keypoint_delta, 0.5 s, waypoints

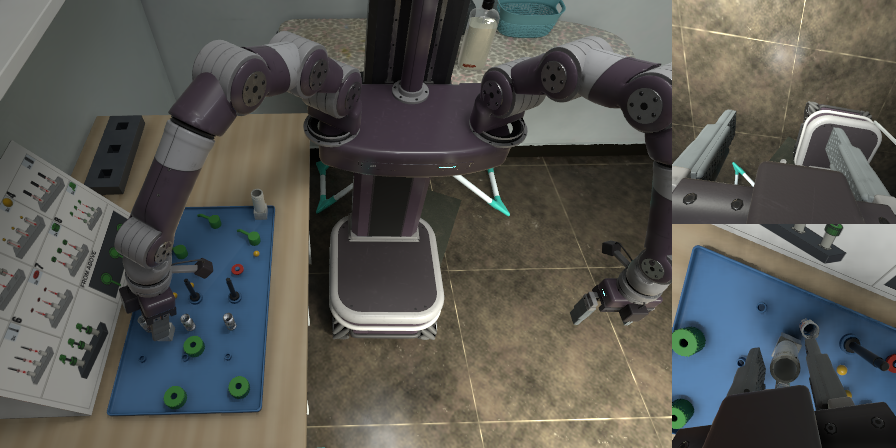R -327 763 331, -21 97 -14, -56 0 83, 43. L 557 855 385, 0 100 0, -100 0 1, 94. Base. Camera 1633, 0 81 59, 100 -1 0

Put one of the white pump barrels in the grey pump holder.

R501500501485499519512499480 L500500500500500500500500500 B500500500
